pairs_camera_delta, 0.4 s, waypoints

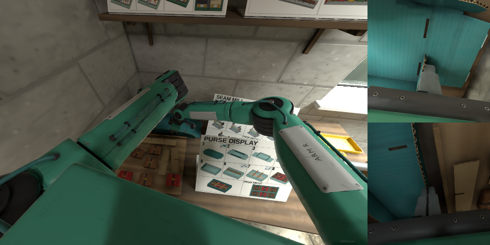R -73 53 788, -32 53 79, -18 78 -60, 2. L -237 -40 896, -3 65 76, -99 -14 8, 0. Base. Head 17 49. Camera 1535, 0 -66 -75

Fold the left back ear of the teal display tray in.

R: position x=+0 y=+1 z=+2 rotation rx=+0.0 ry=-0.2 rz=+0.1 grip=-2 | L: position x=+31 y=+5 z=-3 rotation rx=-0.1 ry=+1.2 rz=-1.0 | base forward=+0 left=+0 turn_left=+0.0 | head pan=+0.1 tilt=+0.0
